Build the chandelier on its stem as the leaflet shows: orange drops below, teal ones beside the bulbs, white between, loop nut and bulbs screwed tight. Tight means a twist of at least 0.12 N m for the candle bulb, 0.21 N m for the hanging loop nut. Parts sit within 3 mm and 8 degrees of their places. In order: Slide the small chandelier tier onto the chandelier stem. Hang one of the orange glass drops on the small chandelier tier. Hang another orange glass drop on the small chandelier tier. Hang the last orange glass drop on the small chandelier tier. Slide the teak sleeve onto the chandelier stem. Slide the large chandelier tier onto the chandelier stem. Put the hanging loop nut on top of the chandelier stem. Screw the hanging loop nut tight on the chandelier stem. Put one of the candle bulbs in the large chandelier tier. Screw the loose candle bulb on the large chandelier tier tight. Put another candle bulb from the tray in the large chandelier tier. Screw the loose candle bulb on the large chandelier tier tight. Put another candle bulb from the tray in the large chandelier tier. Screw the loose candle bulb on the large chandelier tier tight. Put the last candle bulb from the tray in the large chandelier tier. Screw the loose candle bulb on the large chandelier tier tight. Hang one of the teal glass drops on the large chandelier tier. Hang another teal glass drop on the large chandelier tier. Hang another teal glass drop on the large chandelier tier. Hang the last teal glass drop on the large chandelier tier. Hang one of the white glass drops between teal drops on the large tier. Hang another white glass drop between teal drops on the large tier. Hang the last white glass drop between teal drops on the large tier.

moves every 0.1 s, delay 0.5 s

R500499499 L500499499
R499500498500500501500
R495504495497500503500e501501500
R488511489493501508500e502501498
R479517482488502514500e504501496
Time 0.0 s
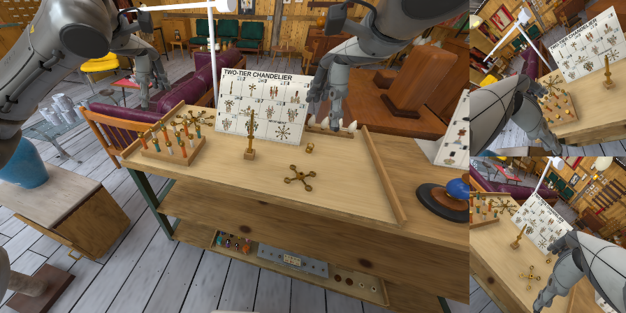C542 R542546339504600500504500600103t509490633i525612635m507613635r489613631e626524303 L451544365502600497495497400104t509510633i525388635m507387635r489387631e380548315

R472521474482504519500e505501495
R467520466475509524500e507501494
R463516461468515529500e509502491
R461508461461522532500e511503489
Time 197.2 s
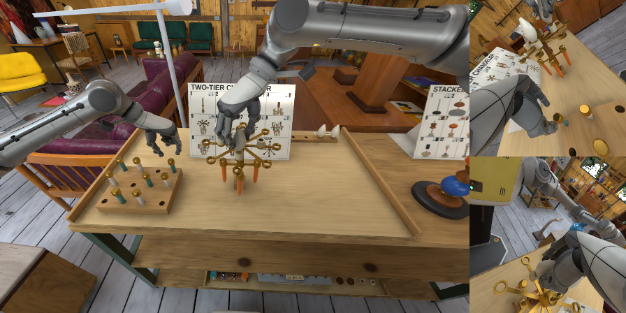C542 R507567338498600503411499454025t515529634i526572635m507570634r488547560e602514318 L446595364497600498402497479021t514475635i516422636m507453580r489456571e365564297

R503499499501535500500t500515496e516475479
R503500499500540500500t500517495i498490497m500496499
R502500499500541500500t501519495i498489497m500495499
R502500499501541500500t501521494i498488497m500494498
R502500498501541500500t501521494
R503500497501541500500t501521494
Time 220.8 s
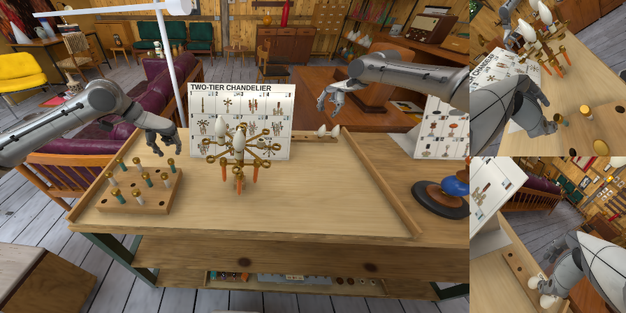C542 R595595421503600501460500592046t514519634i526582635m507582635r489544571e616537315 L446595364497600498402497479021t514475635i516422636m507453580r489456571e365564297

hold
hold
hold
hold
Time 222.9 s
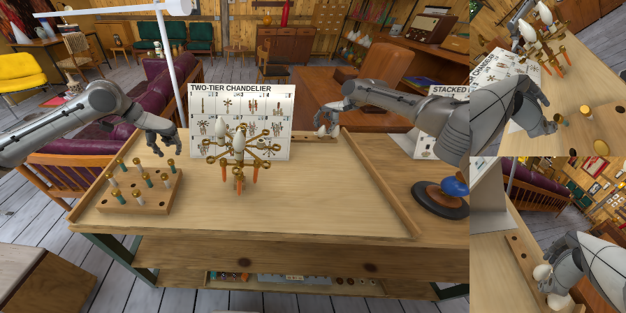C542 R597616422503600502454500589037t514523634i526577635m507577635r489544571e613548318 L446595364497600498402497479021t514475635i516422636m507453580r489456571e365564296

Rt502520493i499490497m499491495r500500497
Rt502521493i499489497r500500497
Rt502522494i498488497m500490497r500500497
R500495498500499500500t502521494i498487497r500500497
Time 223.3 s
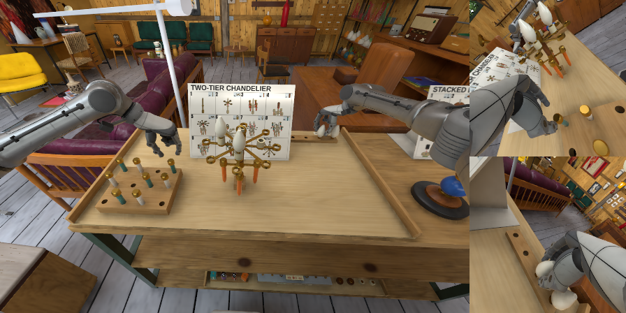C542 R597617422503600502454500589028t515527635i526572636m507571636r489544571e614549318 L446595364497600498402497479021t514475635i516422636m507453580r489456571e365564297

R499481498500498500500t501521494r500500497
R498464498500495500500t501521494r500501497
R495452495500489500500t501521494r500501497
R490446492500484500500t501521494m500491496r500501497e488481507
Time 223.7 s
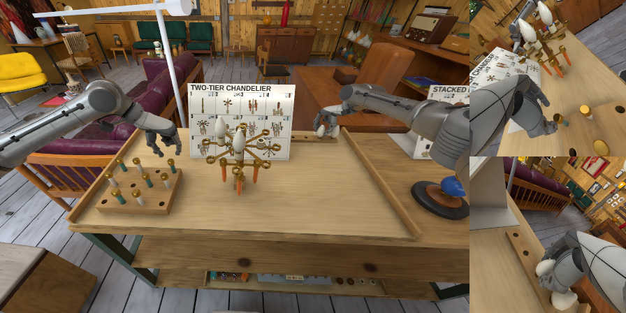C542 R597617422503600502454500589025t515529634i526572635m506570635r489544567e613549318 L446595364497600498402497479021t514475635i516422636m507453580r489456571e365564296

R483448487500481500500t501521494e489478507
R475452483500480500500t501521494r500501498e492478503
R468459479499480500500t501521494
R461466476499481500500t501521494r500501499
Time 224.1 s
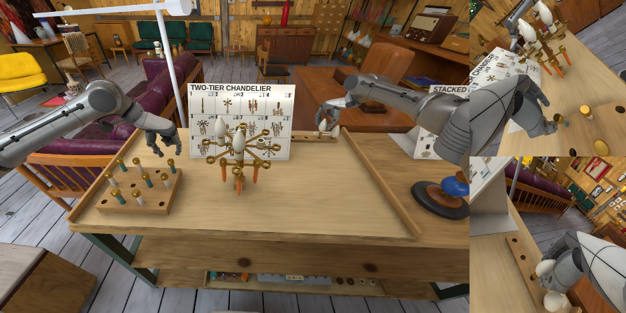C542 R597605421503600503446500584025t515529634i527572636m507569635r489545563e613544318 L446595364497600498402497479021t514475635i516422636m507453580r489456571e365564296

R455473473499482501500t501521494
R453478471499482501500t501521494
R452481471499482501500t501521494e497491499
R453481472499482500500t501521494i497487496e493490501
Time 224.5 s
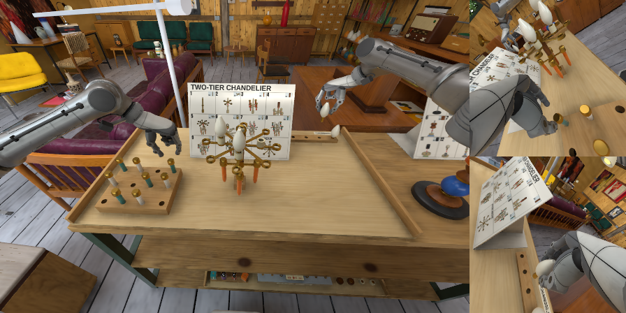C542 R588584414503600504425500566025t515529634i527571636m507569635r489546561e613533317 L446595364497600498402497479021t514475635i516422636m507453580r489456571e365564297

R453481472499483500500t501521494e491493504
R452481472499483501500t501521494m500492497e489493505
R451481472499483501500t501521494e486493507
R451482472499483500500t501521494e483493508
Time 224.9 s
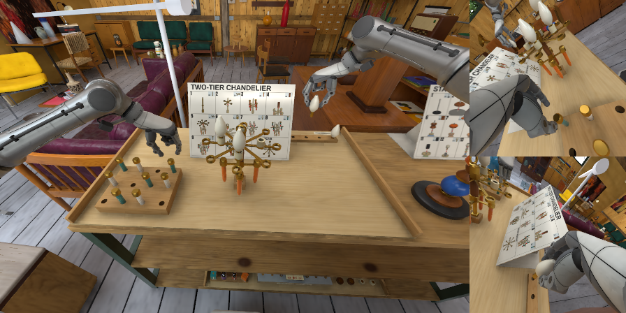C542 R573575404502600504411500546025t515529634i527571636m507569635r489546560e615530315 L446595364497600498402497479021t514475635i516422636m507453580r489456571e365564297

R451482471499482500500t501521494e480493510
R452481470499482501500t501521494e479493511
R451481470499483501500t501521494
R451483471499483500500t501521494
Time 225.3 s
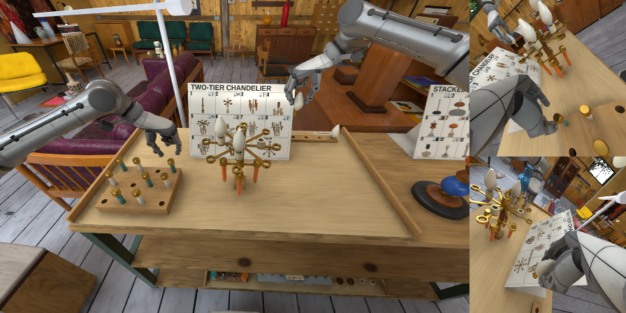C542 R551567391501600504402500520025t515529634i526571636m507569635r489546560e612524315 L446595364497600498402497479021t514475635i516422636m507453580r489456571e365564297

R451483472500483500500t501521494
R453486472500483501500t501521494e470495512
R461496475499482501500t501521494e470498512
R471508480499482500500t501521494
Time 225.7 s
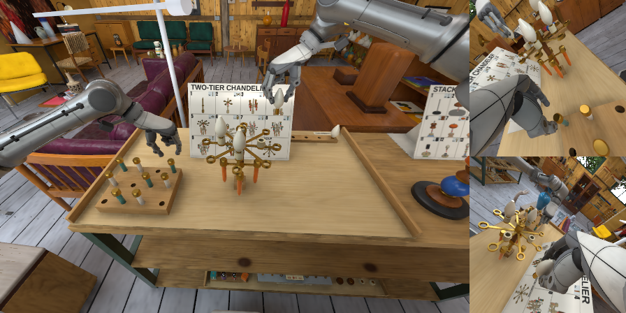C542 R532559379500600504400500494025t515529634i526571636m507569635r489546560e605520319 L446595364497600498402497479021t514475635i516422636m507453580r489456571e365564297

R484518488500486500500t501521494
R495520495500490501500t501521494
R500513498t501521494
Rt501521494
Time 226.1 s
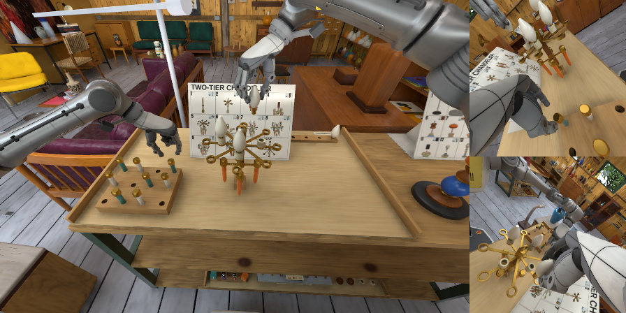C542 R514554369499600504405500468025t515529634i526571636m507569635r489546560e593518324 L446595364497600498402497479021t514475635i516422636m507453580r489456571e365564297

R501499498500500500500t501521494
Rt501521494
Rt501521494
Rt501521494
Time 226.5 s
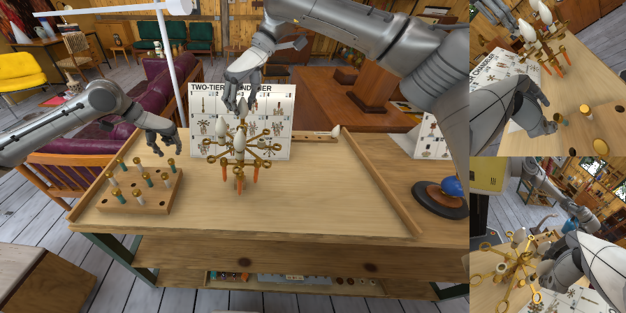C542 R510561366498600503411500454025t515529634i526571636m507569635r489546560e589523326 L446595364497600498402497479021t514475635i516422636m507453580r489456571e365564296

Rt501521494
Rt500521494
Rt500521494
Rt500521494
Rt500521494
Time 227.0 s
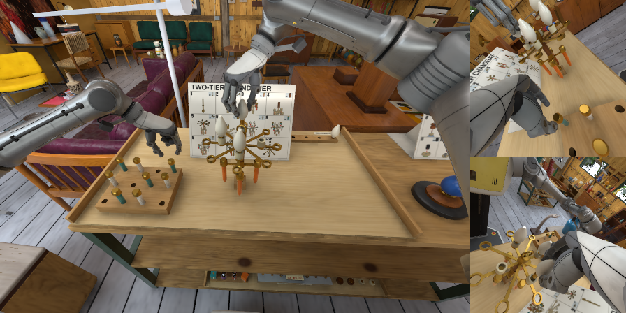C542 R510561366498600503411500454025t515529634i526571636m507569635r489546560e589523326 L446595364497600498402497479021t514475635i516422636m507453580r489456571e365564297

Rt500521494
Rt500521494m500493498
Rt500521494
R502500499t500521494
Rt500521494m500492497
Rt500521494
Rt500521494
Rt500521494
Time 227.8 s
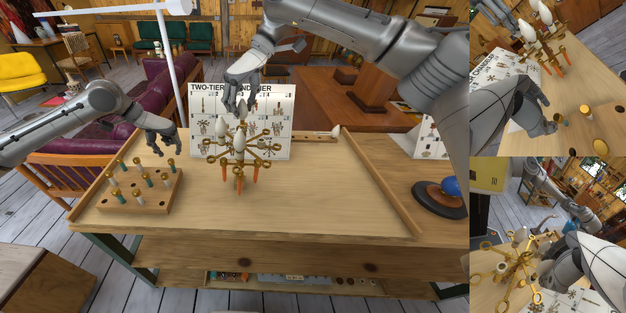C542 R510561366498600503411500454025t515529634i526571636m507569635r489546560e589523326 L446595364497600498402497479021t514475635i516422636m507453580r489456571e365564297

Rt500521494
R501499499t500521494
R501501500t500521494
R501502500t500521494
R501504499t500521494
R501504499t500521494
R502504498t500521494
R502504498t500521494
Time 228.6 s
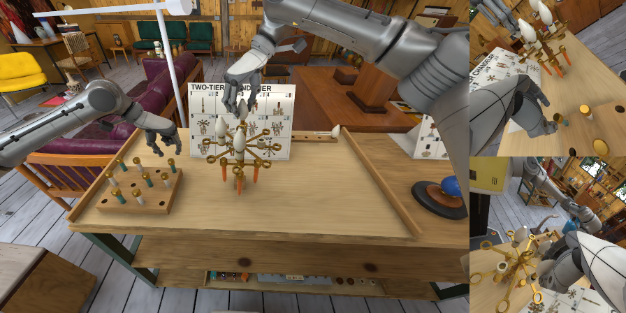C542 R510562367498600503411500454025t515529634i526571636m507569635r489546560e589523326 L446595364497600498402497479021t514475635i516422636m507453580r489456571e365564297

R501504499t500521494
R501504499t500521494
R501504498t500521494
R501504498t499521494m500493497
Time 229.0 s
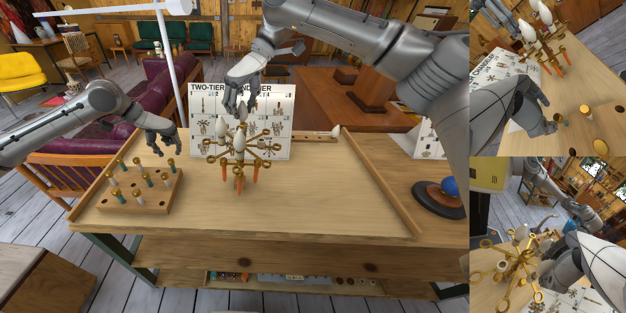C542 R510564367498600503411500454025t515529634i526571636m507569635r489546560e589524327 L446595364497600498402497479021t514475635i516422636m507453580r489456571e365564297

R501504498t499521494i498486495
R501503498t500522494i498487496
R501499499t500522494m500494499
Rt500522494m500495499
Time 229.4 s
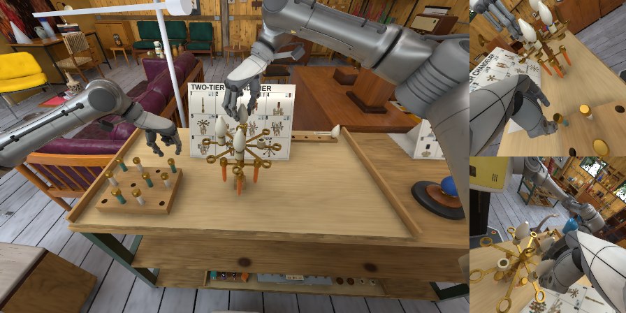C542 R510566367498600503411500454025t515529634i526571636m507569635r489546560e590525327 L446595364497600498402497479021t514475635i516422636m507453580r489456571e365564297

Rt500523493
Rt500522493m500494498
Rt500522493
Rt500522493
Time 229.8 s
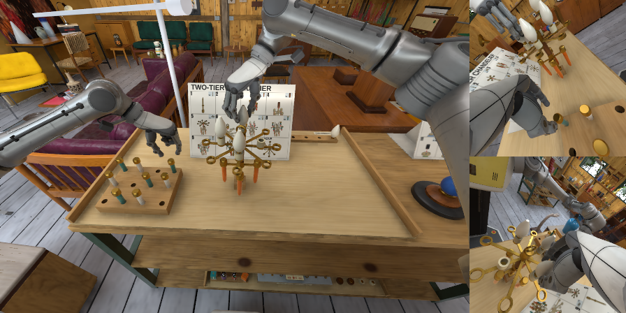C542 R510567367498600503411500454025t515528634i526570635m507568634r489546560e590526327 L446595364497600498402497479021t514475635i516422636m507453580r489456571e365564297

R502500499500509500500t500522493
R502500499500525500500t499522493
R503500498500537500500t499522493e529485484
R503499498501541500500t499522493
R503499497501541500500t499522493
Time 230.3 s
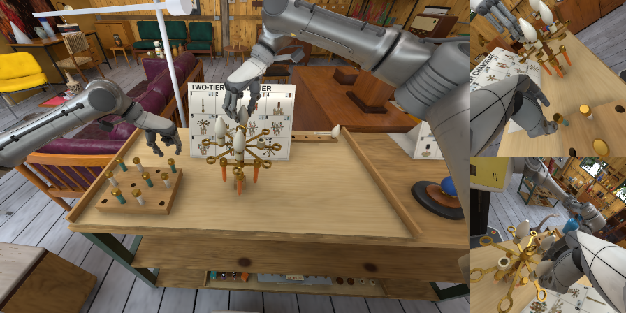C542 R510566367498600503411500454025t515528634i526571635m507568635r489546560e590526327 L446595364497600498402497479021t514475635i516422636m507453580r489456571e365564297

R503500498501541500500t499522494
R503500498500541501500t499522494
R502499497500541501500t499522494
R502499496501541500500t499522493
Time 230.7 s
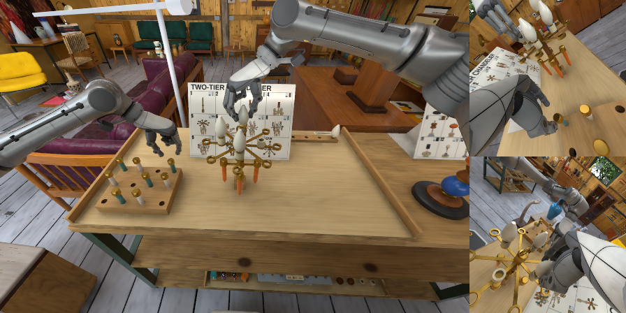C542 R509566366500600503400500491025t515528634i526571635m507568635r489546560e597522323 L446595364498600498402497479021t514475635i516422636m507453580r489456571e365564297

R502500496501541500500t499522493e490479495
R501500497501541500500t499522494
R501500496500541500500t499521494
R501500496500541500500t499521494
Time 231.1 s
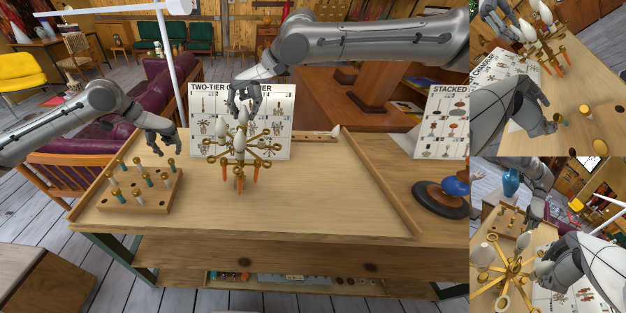C542 R506566366502600502417500556025t515528634i526571635m507569635r489546560e606508314 L446595364498600498402497479021t514475635i516422636m507453580r489456571e365564297

R501500496500541499500t499521494e467485507
R501500496500541499500t499521494e461483507
R501499496500541499500t499521494e458485507
R501499497500541499500t499521494e456488507
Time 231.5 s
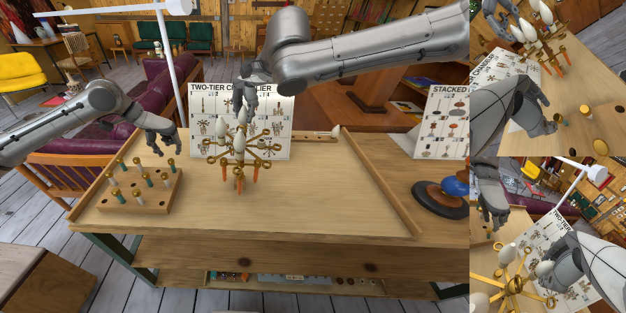C542 R504566367503600502457500590025t515529634i526571635m507569635r489546560e602502312 L446595364497600498402497479021t514475635i516422636m507453580r489456571e365564297

R500499497500541499500t499521494
R499499497499541499500t499521494
R499499497499541499500t499521494
R499500497500541499500t499521494m500494498e456499505
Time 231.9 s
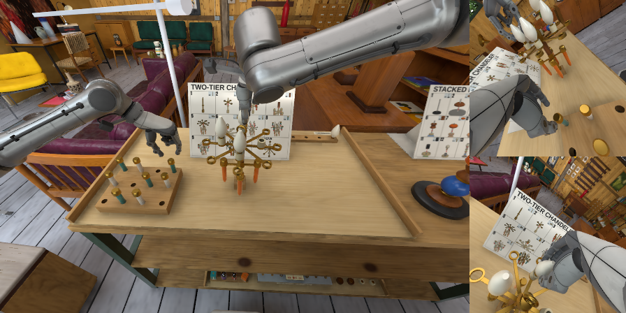C542 R503566369503600500524500597025t515529634i526571635m507569635r489546560e586495315 L446595364497600498402497479021t514475635i516422636m507453580r489456571e366564297

R499500496500541499500t499521494e451492497
R499500496499541499500t499521494e443485488
R499500497499541499500t499521494e438486484
R499500497500535499500t499511497i498493498m500497499e449495488
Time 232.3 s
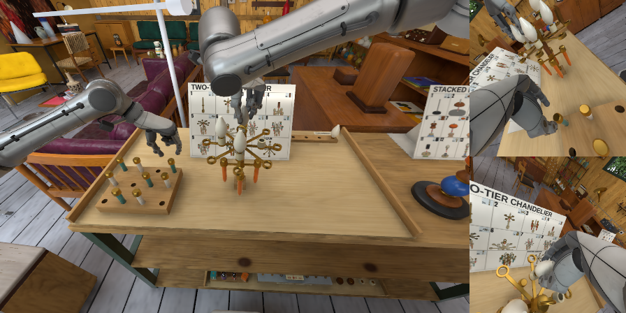C542 R503566372502600498575500566025t515529634i526571635m507569635r489546560e569492317 L446595364497600498402497479021t514475635i516422636m507453580r489456571e366564297

R500500498500526500500t500499500i499500500m499500500e466503495
R501500498500515500500i500501500m500501500
R501500498500506500500
R501499498t500500499i500501500m501502500
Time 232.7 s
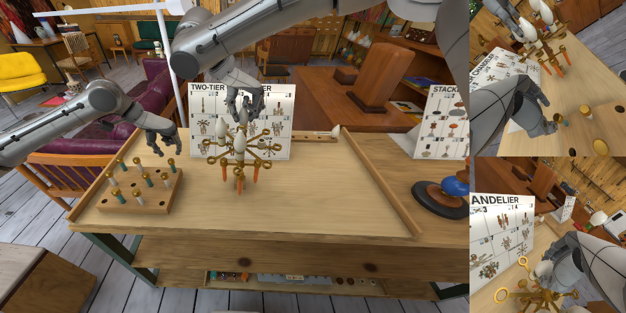C542 R505567374501600496598500519025t515529634i526571635m507569635r489546560e554488315 L446595364497600498402497479021t514475635i516422636m507453580r489456571e366564297

Rt500499500m500502500
R501499499500489500500t499496500i500504500m500505500r500500501e496494495
R501499500500468500500t499495500i500506499m500507500r500498505
R501498499500452500500t500498500m500506500r500499506
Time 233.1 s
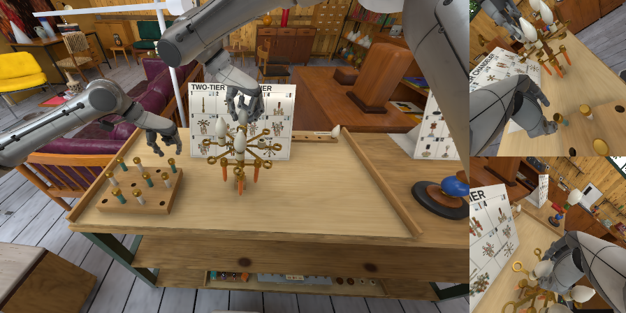C542 R506567374500600496599500486028t515527634i526573636m507569635r489546560e539486311 L446595364497600498402497479021t514475635i516422636m507453580r489456571e366564297

R502498499501447500500i500502500r500499506
R502499499501447501500i500499500r500499506
R501499499500447501500
R501499500500446501500r500499503
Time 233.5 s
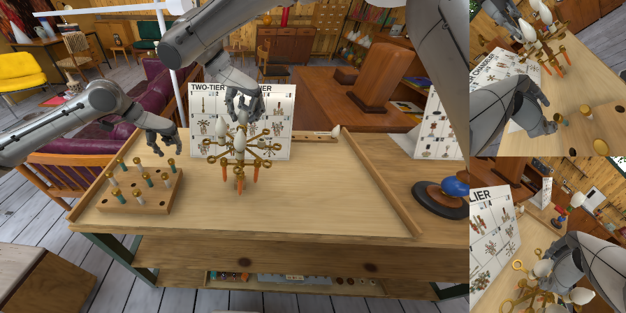C542 R505567374501600496600499507036t514523634i526577635m507575635r489546562e541483308 L446595364498600498402497479021t514475635i516422636m507453580r489456571e366564297

R501499500500446501500
R501500499500447501500e560514501
R501500499500447502500
R501499500500447502500e551521500
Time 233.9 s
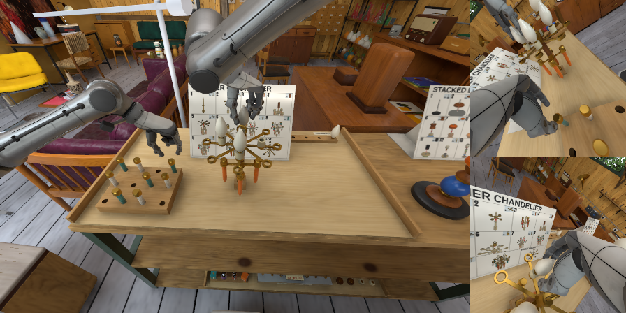C542 R502567372504600497573499569039t514523634i526579635m507578635r489544569e554477306 L446595364498600498402497479021t514475635i516422636m507453580r489456571e366564297

R502499500500448502500m499500500
R502499500500451502500
R501498501500455502500
R501498501500457501500e524543519
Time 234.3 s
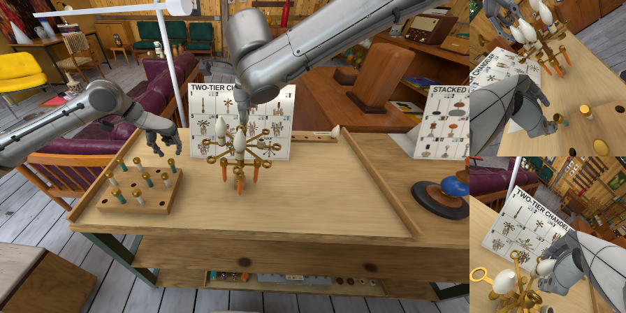C542 R502567367505600500492500600039t514523634i526578635m507578635r489543571e584482306 L446595364498600498402497479021t514475635i516422636m507453580r489456571e365564297

R501499501500456501500e524566530
R503500501499452501500i499501500m500499500
R503500500498449501500t501504500i499497500m500496500
R500498499498448501500t501507500i500494500m500493500
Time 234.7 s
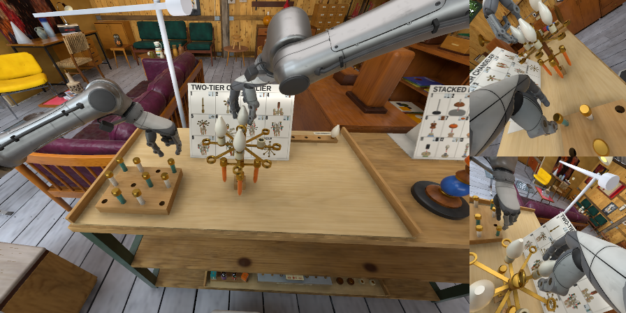C542 R504567365504600503433501575039t514523634i526578635m506578635r489543571e595487305 L446595364498600498402497479021t514475635i516422636m507453580r489456571e365564297

R499498498499462501500t502510500i500490500m500490500
R500499498499483500500t502510500i500489500
Rt500504499i500501500m500498499
Rt501513496i499499499m500496497r500501497
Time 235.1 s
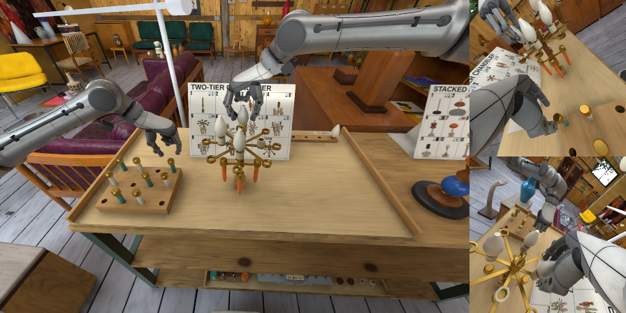C542 R508567365501600505401501516038t514523634i526578635m506578635r489543571e602508315 L446595364497600498402497479021t514475635i516422636m507453580r489456571e365564297

Rt502521493i499495497m500492495r500500497
Rt502520494i499492498m500490496r500500497
R501500499500506500500t501514496i499493498m500490497r500500497
R501500499500525500500t501513497r500500497e514485489
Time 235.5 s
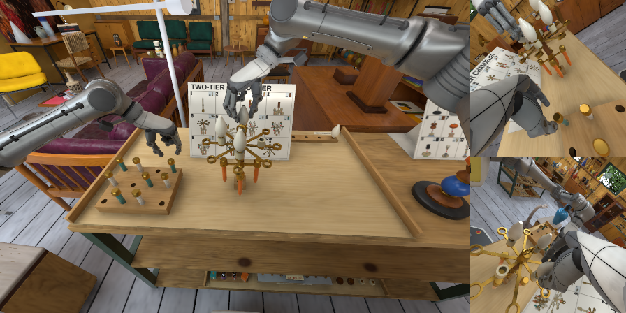C542 R510566366499600504404500472027t515528635i526571636m506571636r489543571e596520323 L446595364497600498402497479021t514475635i516422636m507453580r489456571e365564297

R501500499500542500500t501515496r500500497
R502499498501548500500t501519495i499492499m500490497r500501497e517462475
R501499498501548501500t502521494i499491498m500489496r500501497
R500500498501546501500t502521494r500501497e494452476
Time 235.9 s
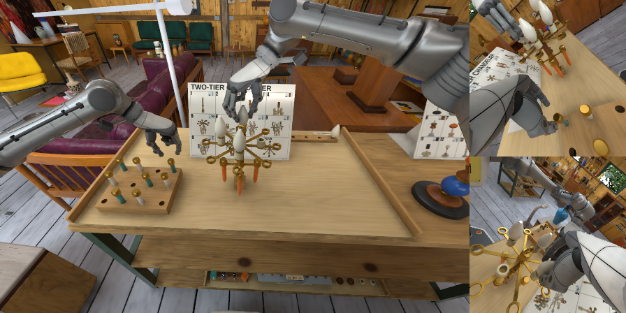C542 R510567366499600504404500474025t515530634i526572635m506572635r489544568e596520323 L446595364497600498402497479021t514475635i516422636m507453580r489456571e365564297

R501500498501544501500t502521494
R501500498501545500500t502521494r500501498
R500500498501546500500t502521494
R500501499501548500500t502521494r499502499e470483503
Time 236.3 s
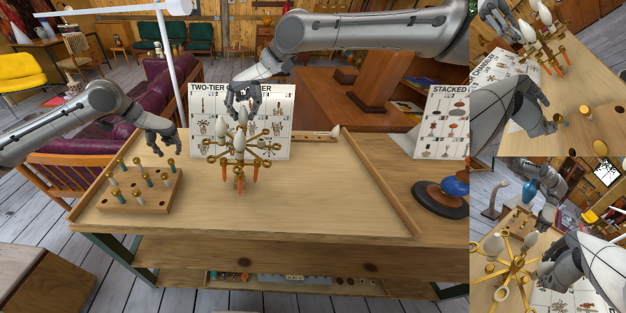C542 R507567365502600503405501532025t515530634i526571635m507572635r489544564e602509316 L446595364497600498402497479021t514475635i516422636m507453580r489456571e365564297

R500501499501550500500t502520494
R500501499501551500500t502521494e452484505
R501501499501550499500t502521494
R501500499500550499500t502521494e443489505
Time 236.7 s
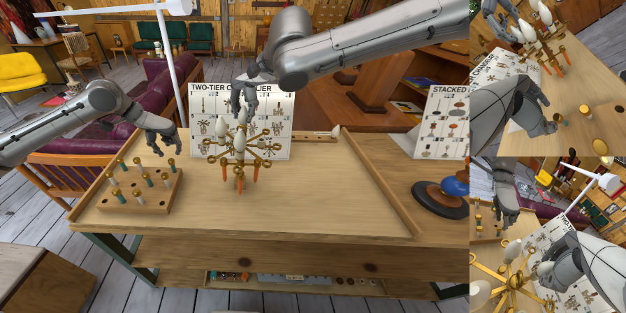C542 R503567367504600501453501588025t515530634i526571635m507572635r489546561e596490308 L446595364497600498402497479021t514475635i516422636m507453580r489456571e365564297

R501500499500551499500t502521494
R501500498500551499500t502521493
R501500498500550498500t502519495i498492498m499490497e443504503
R501500499500541498500t501508498i499497499m500495499
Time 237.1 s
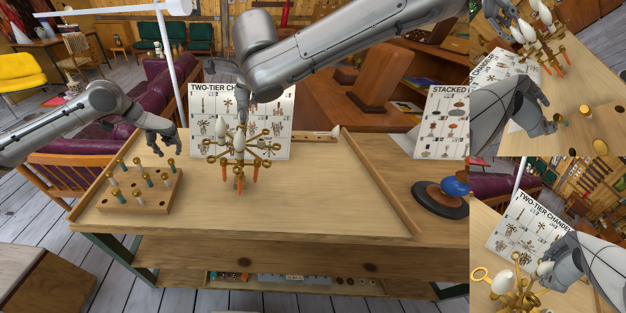C542 R502567370503600499525500597025t515530634i526571635m507572635r488547560e578483309 L446595364497600498402497479021t514475635i516422636m507453580r489456571e366564297

R500500498500529499500t500499500i501500500m501500500e467507503
R502501498500516499500i500501500m501501500
R502500498500506499500i500501500
Rt500500499m500501500
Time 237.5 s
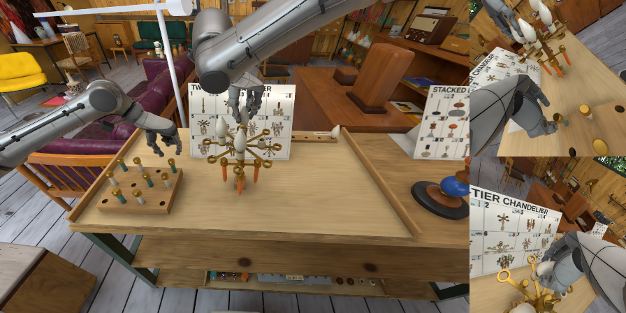C542 R503567374501600497584500554025t515530634i526571635m507572635r488547560e556482310 L446595364497600498402497479021t514475635i516422636m507453580r489456571e366564297

Rt500499500i500502500m499502500
R501500499500485500500t499495500i500506500m499506500r500499502
R501500499500463500500t499495500i499506500m500504500r501498506
R502499498500451501500t499497500i499503500r501497507
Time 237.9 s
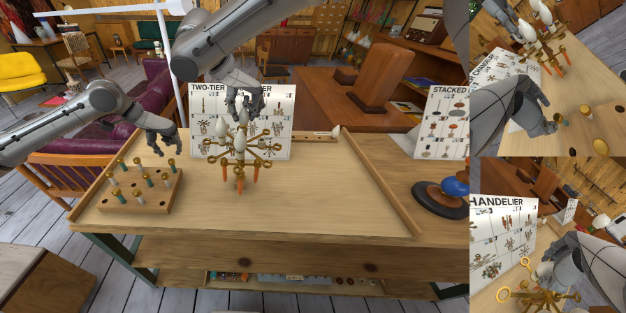C542 R504567375502600497596499529029t515528634i527573635m507573636r488547560e548483310 L446595364497600498402497479021t514475635i516422636m507453580r489456571e366564297

R502498498500448501500r500498507e550496496
R502499499500447501500r500499505
R501500499500446501500e557510498
R501500498500447501500r500500502
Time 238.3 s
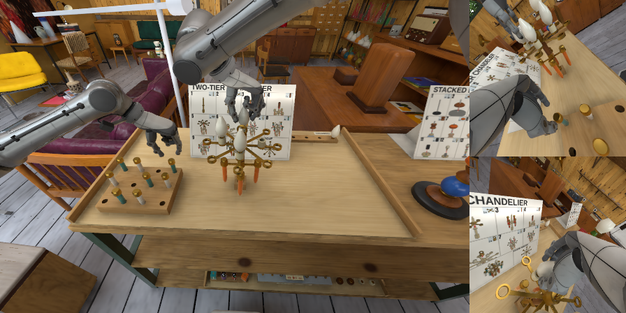C542 R503568374503600497586499552038t514524634i526578635m507578636r489546563e554482309 L446595364498600498402497479021t514475635i516422636m507453580r489456571e366564297

R501499498500447501500
R502498498500448502500e547520498
R502499498500449502500
R501498499500451502500
